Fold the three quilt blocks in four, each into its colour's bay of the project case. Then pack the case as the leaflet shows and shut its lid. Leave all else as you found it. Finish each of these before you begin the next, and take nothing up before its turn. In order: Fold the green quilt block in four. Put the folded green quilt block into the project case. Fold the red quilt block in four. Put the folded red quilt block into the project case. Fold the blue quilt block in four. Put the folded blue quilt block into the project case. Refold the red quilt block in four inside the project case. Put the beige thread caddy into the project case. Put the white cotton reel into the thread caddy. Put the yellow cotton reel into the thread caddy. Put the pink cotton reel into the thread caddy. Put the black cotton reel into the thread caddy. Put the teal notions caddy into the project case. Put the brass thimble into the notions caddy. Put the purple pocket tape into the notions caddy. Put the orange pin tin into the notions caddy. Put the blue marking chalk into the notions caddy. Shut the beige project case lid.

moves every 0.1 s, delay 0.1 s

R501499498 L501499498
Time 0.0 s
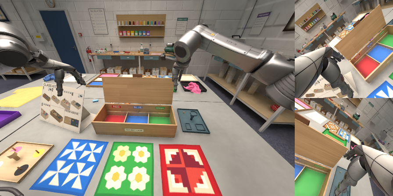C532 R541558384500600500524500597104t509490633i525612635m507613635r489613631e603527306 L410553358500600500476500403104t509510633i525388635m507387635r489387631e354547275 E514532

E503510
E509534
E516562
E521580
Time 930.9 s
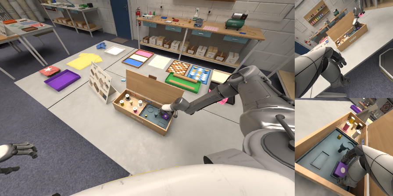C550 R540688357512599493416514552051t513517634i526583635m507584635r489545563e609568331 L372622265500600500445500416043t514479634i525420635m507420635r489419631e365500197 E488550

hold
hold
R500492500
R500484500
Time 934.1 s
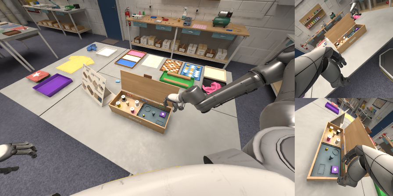C550 R541644348505600494435507576051t513517634i525585635m506585635r489543571e623536323 L371621265500600500445500416043t514479634i525420635m507420635r489419631e366500195 E488550

B502532447
B503536441
B503539436
B503542431
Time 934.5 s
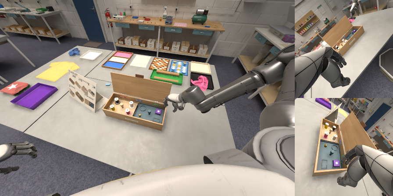C550 R541644348504600494435507576051t513517634i525585635m506585635r489543571e623536325 L371621265500600500445500416043t514479634i525420635m507420635r489419631e367500194 E488550

B503543428
B503546424
B504548421
B504549418
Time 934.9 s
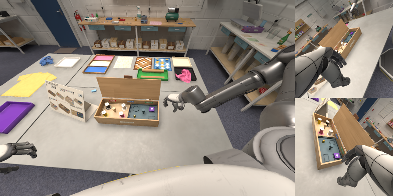C550 R541644348504600494435507576051t513517634i525585635m506585635r489543571e623536326 L371621265500600500445500416043t514479634i525420635m507420635r489419631e368500194 E488550

B504550417
B505552415
B505552415
B505551415
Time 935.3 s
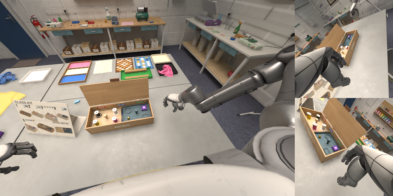C550 R541644348505600494435507576051t513517634i525585635m506585635r489543571e623536326 L371621265500600500445500416043t514479634i525420635m507420635r489419631e368500194 E488550

B504551415
B504550416
B504549418
B504548421
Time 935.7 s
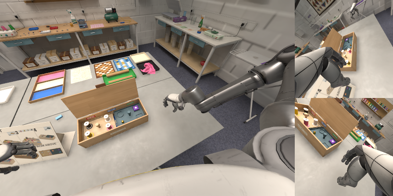C550 R541644348505600494435507576051t513517634i525585635m506585635r489543571e623536326 L372622265500600500445500416043t514479634i525420635m507420635r489419631e368500194 E488550

B504547423
B504544428
B503541432
B502538437
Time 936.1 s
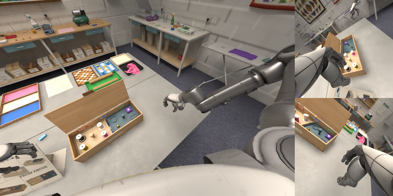C550 R542644348505600494435507576051t513517634i525585635m506585635r489543571e624536325 L372622265500600500445500416043t514479634i525420635m507420635r489419631e368500194 E488550

B502535442
B502532447
B502529452
B501525459
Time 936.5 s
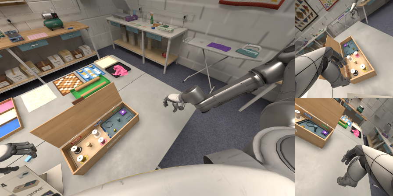C550 R542644348505600494435507576051t513517634i525585635m506585635r489543571e624536324 L372622265500600500445500416043t514479634i525420635m507420635r489419631e367500195 E488550

B501521466
B501516473
B501512480
B500508486
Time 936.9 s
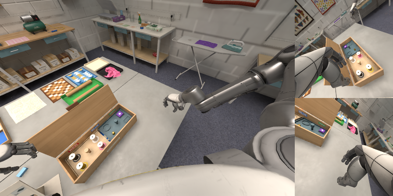C550 R542644348505600494435508576051t513517634i525585635m506585635r489543571e625536322 L372622265500600500445500416043t514479634i525420635m507420635r489419631e367500196 E488550

hold
hold
hold
hold
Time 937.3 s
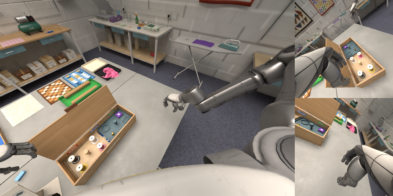C550 R542644348505600494435507576051t513517634i525585635m506585635r489543571e624536321 L372621265500600500445500416043t514479634i525420635m507420635r489419631e365500197 E488550

hold
hold
E505500
E526501
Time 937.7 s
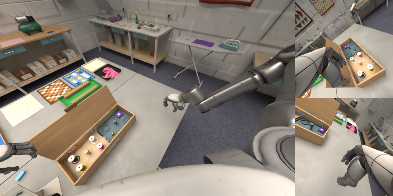C550 R542644348505600494435508576051t513517634i525585635m506585635r489543571e624536321 L372622265500600500445500416043t514479634i525420635m507420635r489419631e365500197 E489550

E558503
E591505
E614507
E620507
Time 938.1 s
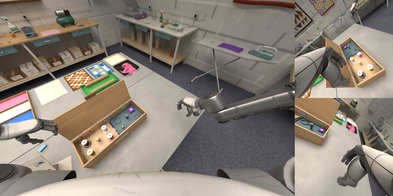C551 R569644334503600493457508590051t513517634i525585635m506585635r489543571e642536288 L384621296500600500426500433043t514479634i525420635m507420635r489419631e361500233 E503551

E607506
E576504
hold
hold
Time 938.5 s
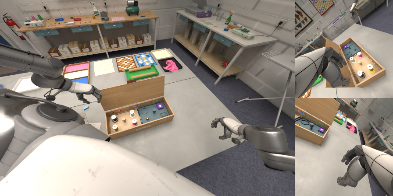C552 R606643297500600492498508600051t513517634i525585635m506585635r489543571e653536224 L422621340500600500405500470043t514479634i525420635m507420635r489419631e374499291 E528553

hold
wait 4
Lt500501500i500498500m500499500
Lt499507501i501491502m500494501r500506498
Lt497518501i501483502m500484501r499524486
